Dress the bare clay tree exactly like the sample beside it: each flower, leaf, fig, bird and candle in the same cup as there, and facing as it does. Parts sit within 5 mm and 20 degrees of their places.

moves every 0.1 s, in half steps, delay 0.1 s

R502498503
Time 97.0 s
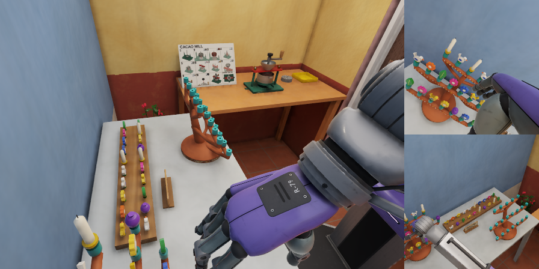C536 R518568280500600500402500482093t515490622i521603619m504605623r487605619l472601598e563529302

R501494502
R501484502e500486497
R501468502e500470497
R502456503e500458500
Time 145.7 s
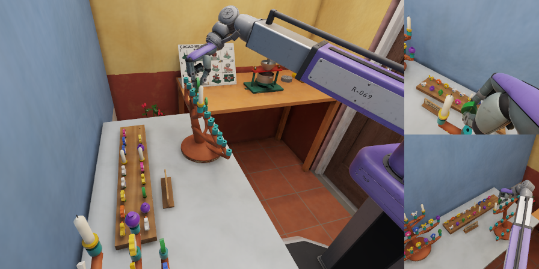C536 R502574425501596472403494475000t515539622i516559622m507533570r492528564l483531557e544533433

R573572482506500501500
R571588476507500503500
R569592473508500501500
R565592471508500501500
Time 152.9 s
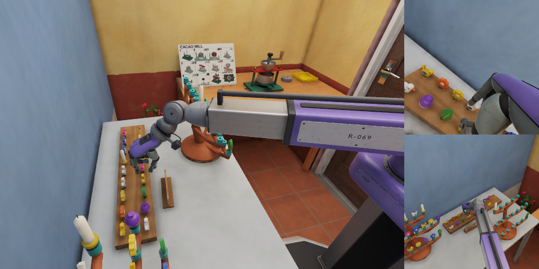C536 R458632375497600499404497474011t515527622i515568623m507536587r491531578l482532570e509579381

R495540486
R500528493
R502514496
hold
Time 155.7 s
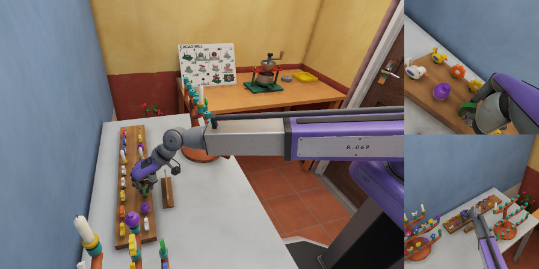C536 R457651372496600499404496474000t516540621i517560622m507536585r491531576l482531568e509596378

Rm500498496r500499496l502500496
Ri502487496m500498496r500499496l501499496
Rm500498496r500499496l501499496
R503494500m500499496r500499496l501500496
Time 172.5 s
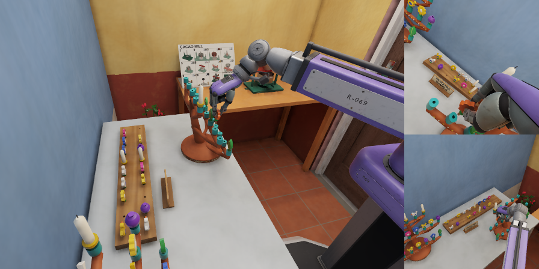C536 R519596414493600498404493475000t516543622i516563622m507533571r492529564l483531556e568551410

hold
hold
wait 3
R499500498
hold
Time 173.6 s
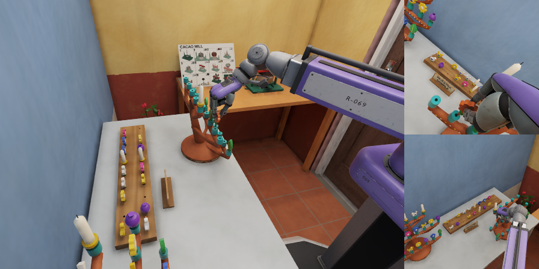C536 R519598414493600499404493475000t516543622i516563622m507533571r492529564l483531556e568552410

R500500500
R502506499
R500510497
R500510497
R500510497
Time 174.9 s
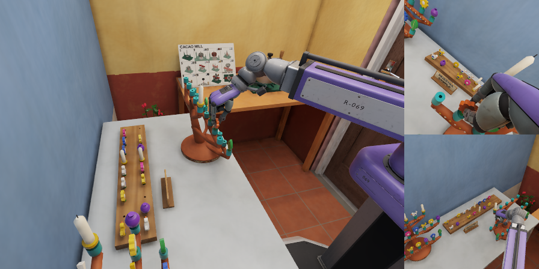C536 R519604414493600499404493475000t516543622i516563622m507533571r492529564l483531556e567557409

Rt503515493
R500500500t501507497i500494499m500500499
R500502500t499500500i500501500m500500501r500500501
Rt500499500m500500501r500500501
Rm500500499r500500499
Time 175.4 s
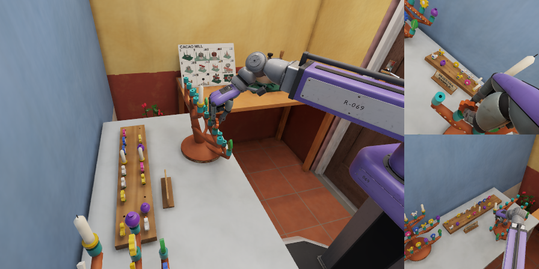C536 R519604414493600499404493475000t516543622i515564622m507533571r492529564l483531556e567557409

Rt500499500i500501500m500500499r500500499
R499498498t500498500m500500501r499500500
R498490497t500493500i500505501m500500502r500500502l500500502
R496480498t500487500i500508501m500501503r500500503l500500508
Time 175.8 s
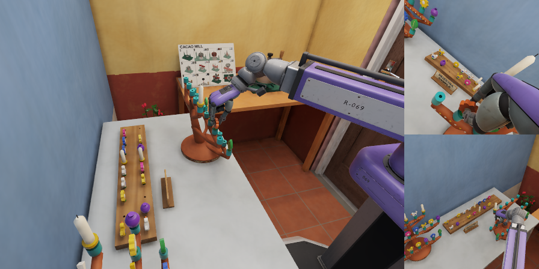C536 R518604414493600499404493475000t515541622i516566623m507534572r492529565l483531556e567557409

R498472497t500488500m500501506r500499506l500499508
R500464497i499502500m500501506r499502508l499500505
R501452494i499499500m499500508r499502506l500500505
R499442488503500500500i500498500m499500507r499502505l500500505
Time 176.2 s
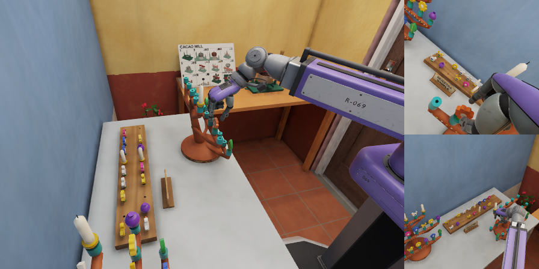C536 R518598413493600499403493475011t515528622i515573623m507535579r492530573l482531564e567551408

R500428476506500501500t500499500i500497500m500501506r500501504l500501506
R498424462506500501500i500497500l500502504
R489432451m500501502l500501502
R478450442m500501502l500501501
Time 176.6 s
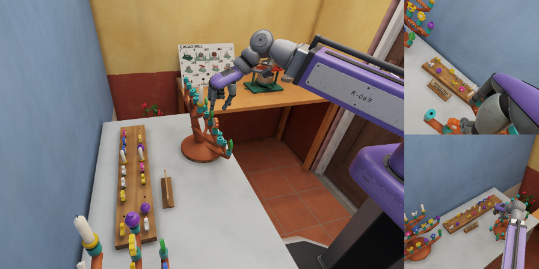C536 R517583407493600502403494475010t515527622i515569623m507535585r492531578l482532570e566539401

R467476440499500498500
R455498444
R441528449497500500500
R431552456496498498500
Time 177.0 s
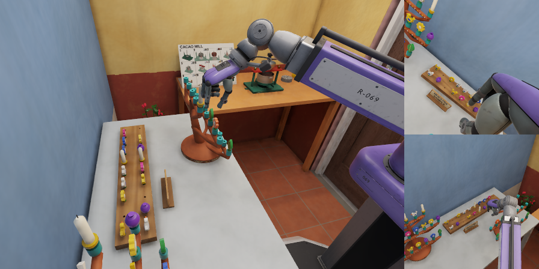C536 R510579396494600502403495475011t515527622i515569623m507536587r492531578l482532570e558538393

R426568462
R425572468497500500500
R422572467
R419570467498500501500
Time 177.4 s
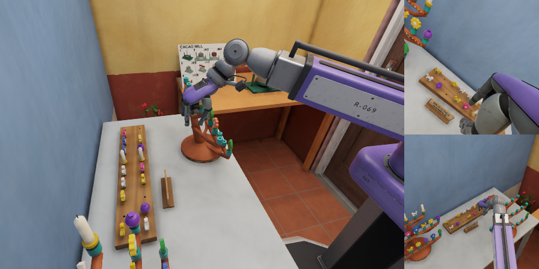C536 R496592389496600500403496474011t515527622i515569623m507536587r492531578l482532570e547546389

R421568468
R420568471
R417568471500500500500
R416568469
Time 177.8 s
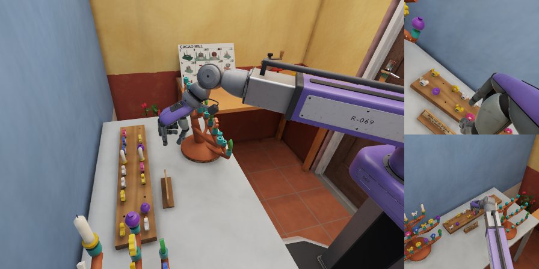C536 R479606382496600500404496474011t515527622i515569623m507536587r492531578l482532570e531558385

R418570468
R423572469498498501500
R422576470
R420576471
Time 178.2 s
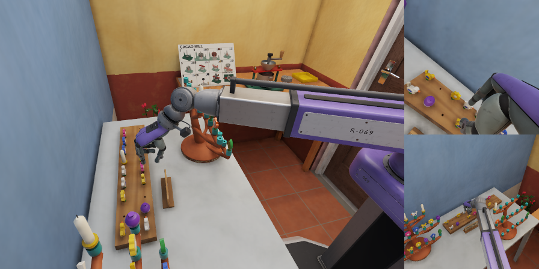C536 R462620375497600499404497473011t515527622i515569623m507536587r492531578l482532570e514570381

R423568472
R430558474
R444550481
R459542488
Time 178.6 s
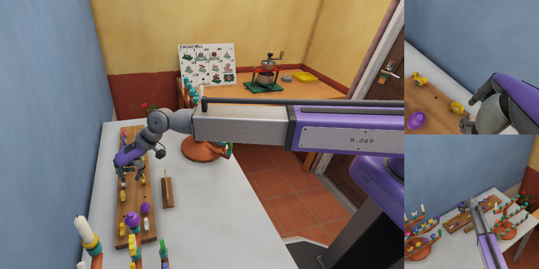C536 R444636369497600499404497473011t515527622i515569623m507536587r492531578l482532570e495584376

R475534493
R489524498500500500500
R497514500
hold
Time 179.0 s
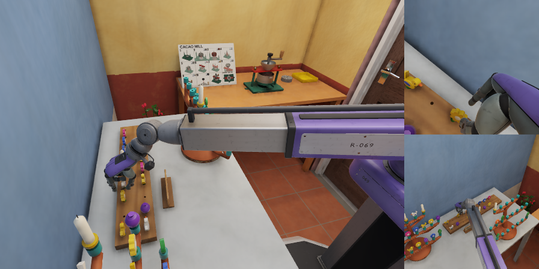C536 R440642367497600499404497473011t515527622i515569623m507536587r492531578l482532570e491589375

hold
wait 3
R502496503
hold
hold
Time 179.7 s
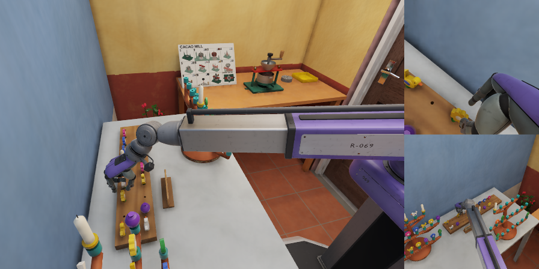C536 R440643367497600499404497473011t515527622i515569623m507536587r492531578l482532570e491589375

R503498500
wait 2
R503514500t500503500i501495500
R503528500t500505500i501494499
R502536499i501494499
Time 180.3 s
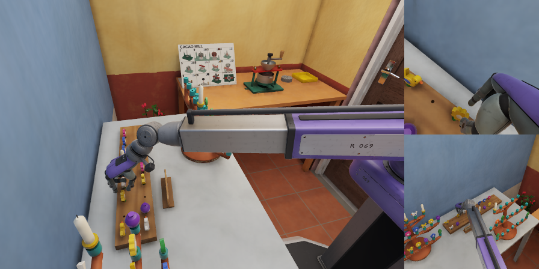C536 R440646368497600499404497473006t515529622i516564623m507536587r492531578l482532570e491592375

R502532499t500505500i500498500
R502524499t499504500i499502500
R503516500t499504500i499501500
Rt500504500i500498500
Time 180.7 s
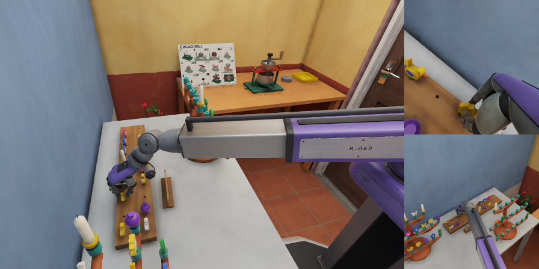C536 R440651367497600499404497473001t515534622i516564622m507536587r492531578l482532570e491596375

Rt500504500
Rt500505500i500499500
Rt500504500i500498500
Rt500505500i501495499
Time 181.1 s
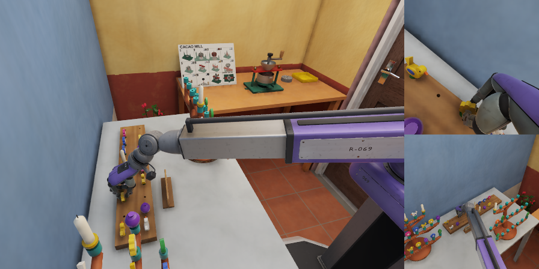C536 R440652368497600499404497473000t515538622i516562622m507536587r492531578l482532570e491597375

Rt500501499i500499500
Rt501507497i501495499m500499498r500500499
Rt502513494i502490497m500498496r500499496l501499497
Rt502516493i502485496m500498496
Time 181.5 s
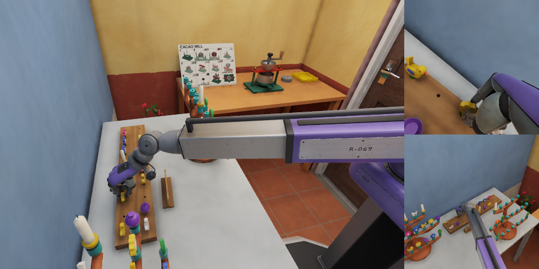C536 R440652367497600499404497473000t515539622i516560622m506536586r492531577l482532569e491597375

Rm500498496r500499496l502499496
Rm500498496r500499496l502500496
Ri502488496m500498496r500499496l502500496
Rm500498496r500499496l501499496
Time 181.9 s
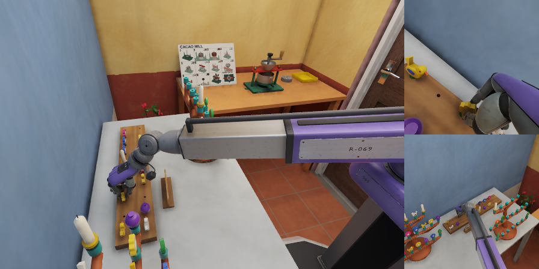C536 R440652367497600499404497473000t515539622i516559622m506535583r492530573l484531564e491597375

R502494499m500498496r500499496l500499496
R502484499
R502474499i502487496m500499496r500499496l500500497
R503468500m501499496r500499496
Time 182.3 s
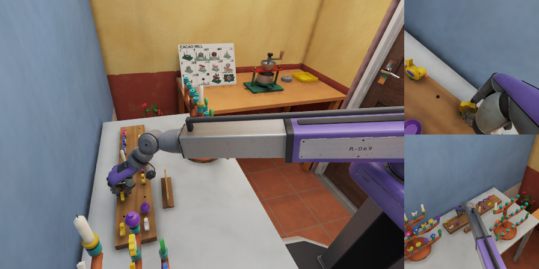C536 R440650367497600499404497473000t515540622i516559622m506534581r492529569l483530560e491596375

R505460507
R512448516m500499496r500500497l500501499
R524436527
R534426537m500499496r500500497
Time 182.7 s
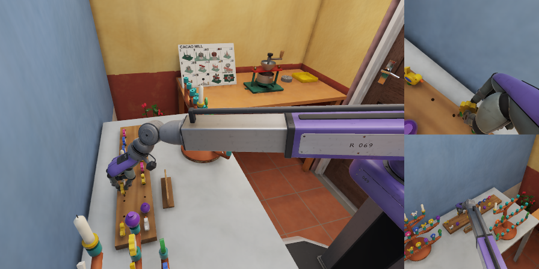C536 R441642369497600499404497473000t515540622i516560622m507533577r492528566l483531557e493590376

R540420545m500499496r500501497
R543412550501502502500m500499496l501500500
R546410551m500499496
R548412554
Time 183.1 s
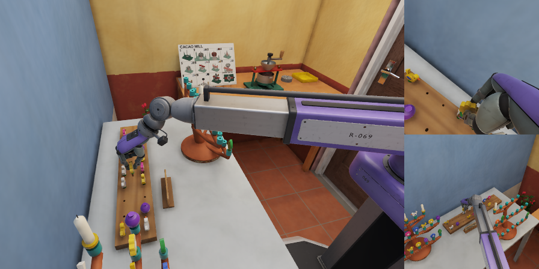C536 R450625378496600499404496474000t515540621i516560622m507532573r492529564l483531557e500576383

R552414559
R558416564
R561422567501500502500
R560426570
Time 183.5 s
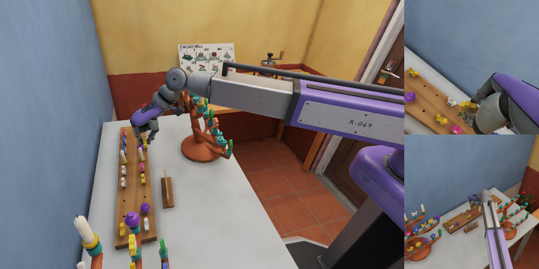C536 R462605393495600500404495474000t515540621i516560622m507532571r493529564l483531556e514557395

R557434572503500500500
R554440575
R553444580503500500500
R553446580503500500500
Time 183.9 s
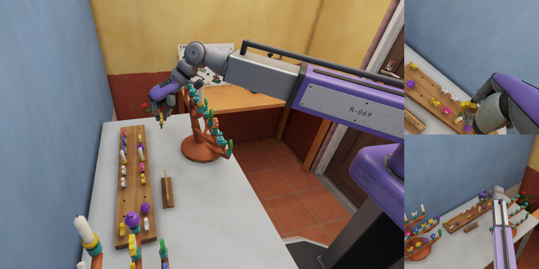C536 R472594406494600501404495474000t515540621i516560622m507532571r493529564l483531556e522549404

R553444580503500500500
R551440582504502499500
R557442582506502501500
R564448579507500503500
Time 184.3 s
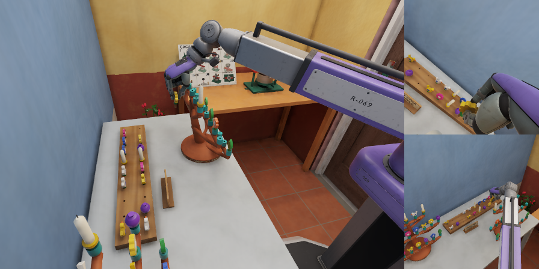C536 R483582423494600504403495474000t515540621i516560622m507532571r493529564l483531556e532540417

R571464568507500503500
R573484554507502503500
R572514542508502501500
R572542535508500501500
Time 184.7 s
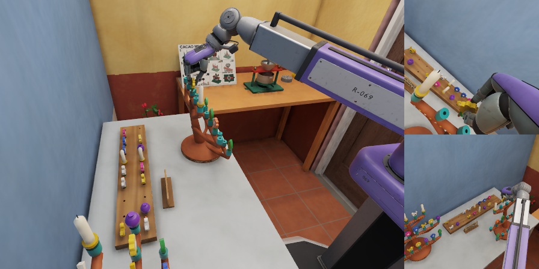C536 R497577436491599508403493475000t515540621i516560622m507532571r493529564l483531556e545534426

R568566533508500501500
R563582536508502501500
R554592538
R547594538497500500500
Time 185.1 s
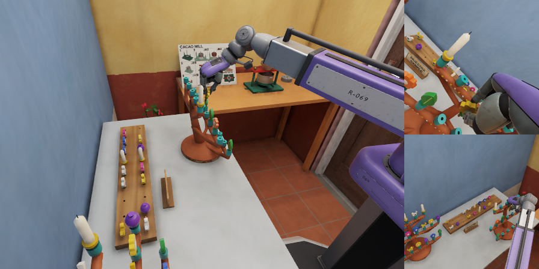C536 R511592444490599514403493475000t515540621i516560622m507532571r493529564l483531556e559545429

R543590536490498497500
R538584532487500495500
R532574524484500494500
R524566517484498494500
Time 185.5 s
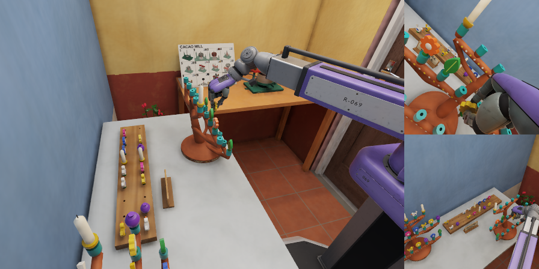C536 R519610450491599506403493475000t515540621i516560622m507532571r493529564l483531556e566560437

R518550512488498497500
R509534506493500497500
R504520502
R502508499499500498500
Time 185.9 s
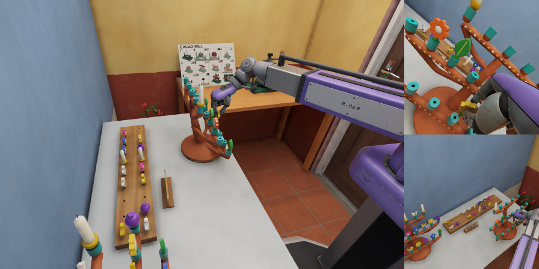C536 R523620452493600498403493475000t515540621i516560622m507532571r493529564l483531556e567570444

hold
hold
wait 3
R499500498
Rt502514494i502486496m500501499
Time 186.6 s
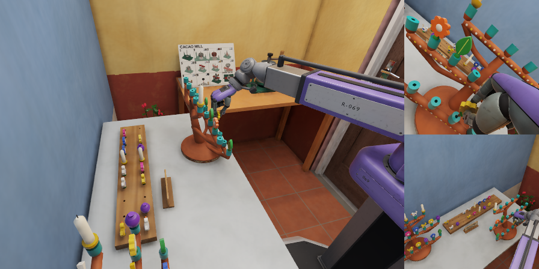C536 R523621452494600498403493475000t515540621i516560622m507532571r493529564l483531556e567571444

R499500498
hold
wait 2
R500500497
R500506497
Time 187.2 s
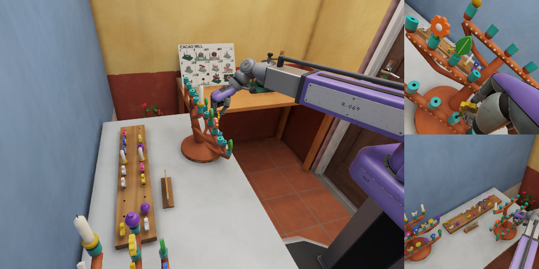C536 R522621452494600498403493475000t515540621i516560622m507533570r493529564l483531556e567571444

R500510497
R502510499
R502510499
R502510499
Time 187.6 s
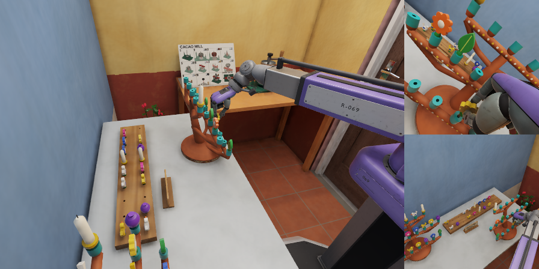C536 R523623452494600498403493475000t515540621i516560622m507533570r493529564l483531556e567573444

R500510497
R500510497
R500510497
R500508500
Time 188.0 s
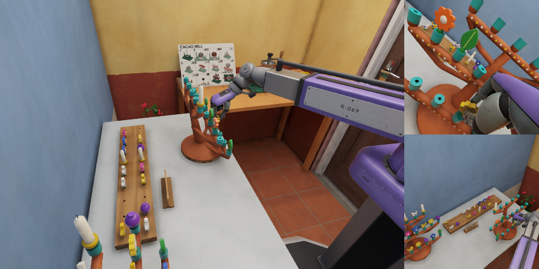C536 R523625452494600498403493475000t515540621i516560622m507533570r493529564l483531556e567575444

R500504500
hold
Rt503513495
hold
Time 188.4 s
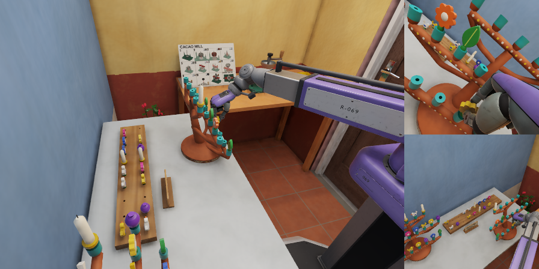C536 R523627452494600498403493475000t515540621i516560622m507533570r493529564l483531556e567576444

Ri502487496
R500500497t501506498i501494499r500500499
R500502497t499500500i500501500r500500501
Rr499500500
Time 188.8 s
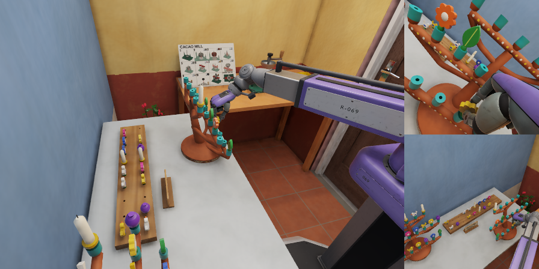C536 R523627452494600498403493475000t515539622i516560622m507533570r493529564l483531556e567576444

R500500500t500500499i500501500r500500499
Rt501499499r500500499
Ri500501500
R499494498t500494500i499505501m500500502r500500501l500500501
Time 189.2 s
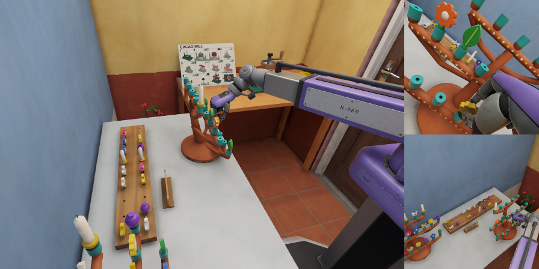C536 R522627452494600498403493475000t515537621i516561622m507533570r493529564l483531557e567576444

R496486498t500489501i499509501m500500506r499500505l500500506
R498476497t500489501i499509501m500500509r499501509l500499507
R499470496t500493500i500505500m500502507l499501507
R499456496504500502500i500501500m500501505r500501505l500500504
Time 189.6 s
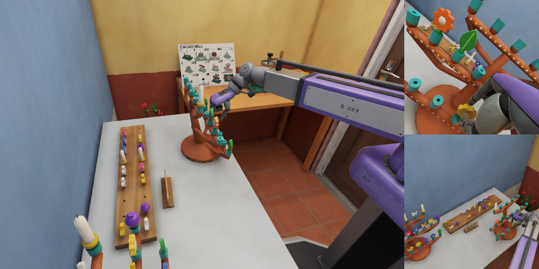C536 R522624451494600498403493475009t515527622i515570623m507533577r492529571l483530562e567574444

R497444492510502503500m500501503r500501503
R490426485515502504500m500501503r499502504l500501506
R479410481518500504500m500501503
R465400471515500504500m500501503
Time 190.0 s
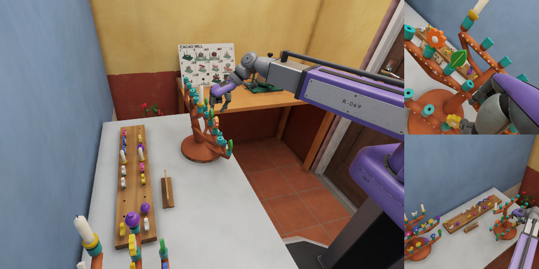C536 R520611450492599506403493475012t515525622i515570623m507535582r491531577l482531568e567565439

R455400461510500503500m500501503
R446406452503500500500m499501503
R438414451496500498500
R431428449492500499500m500501502
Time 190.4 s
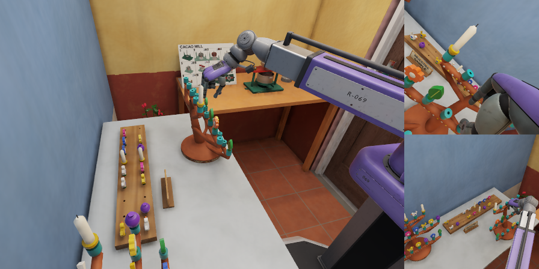C536 R510591442491599511403494475012t515525622i515570623m506536586r491532578l482532570e560548430

R425442448492498499500
R420460437490498497500
R417484429490498497500
R420508422492500499500
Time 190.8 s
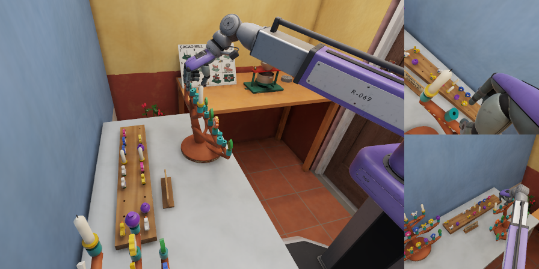C536 R492581428494600504403495474013t515525622i515570623m506536587r491532578l482532570e541537422

R427528419493500500500
R439544415494500499500
R449556411
R454562408497498500500
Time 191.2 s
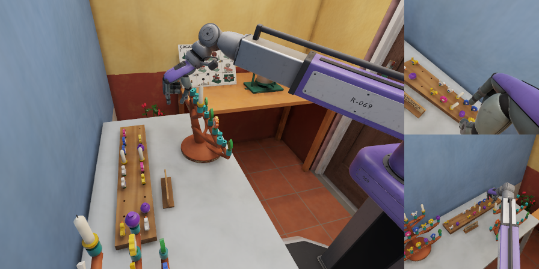C536 R480587413495600501403496474013t515525622i515570623m506536587r491532578l482532570e531541413

R458560410
R461560412
R463560411498500501500
R466564408
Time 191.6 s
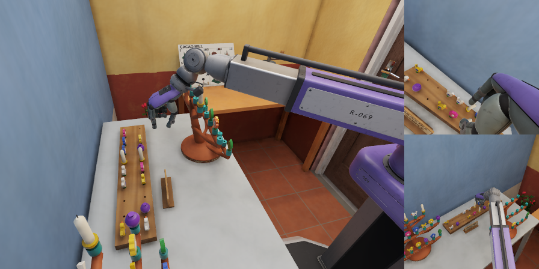C536 R471600395496600500404496474013t515525622i515570623m506536587r491532578l482532570e523551398

R468566407
R471566408500500500500
R471566408
R470564411
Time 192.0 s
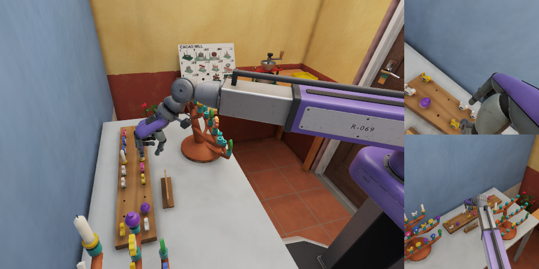C536 R463616374496600500404497474013t515525622i515570623m506536587r491532578l482532570e515566379

R469564412
R468560415
R467558413497498500500
R467556413
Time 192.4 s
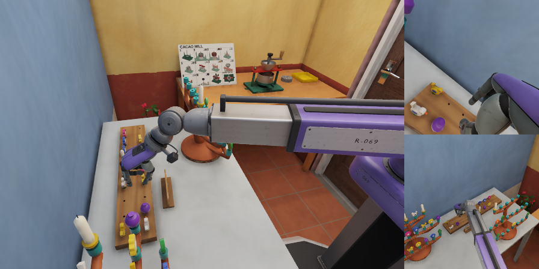C536 R456627357496600500404496474013t515525622i515570623m506536587r491532578l482532570e510575367

R471556418500500500500
R477550430
R480544445
R485534462
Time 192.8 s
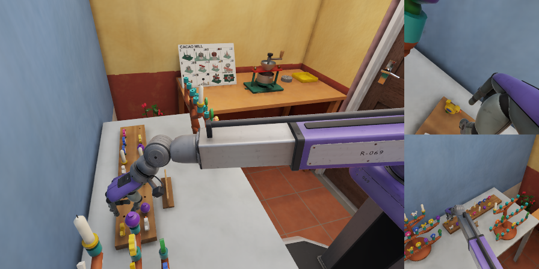C536 R450639342497600499404497474013t515525622i515570623m506536587r491532578l482532570e503585353

R493528476
R497516490
R500506497
hold
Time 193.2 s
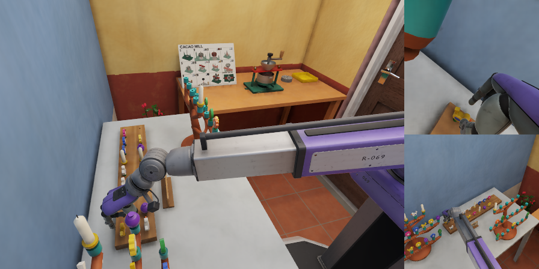C536 R448644337497600499404497474013t515525622i515570623m506536587r491532578l482532570e500590348

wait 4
R502498503
hold
hold
R503500500i500499500
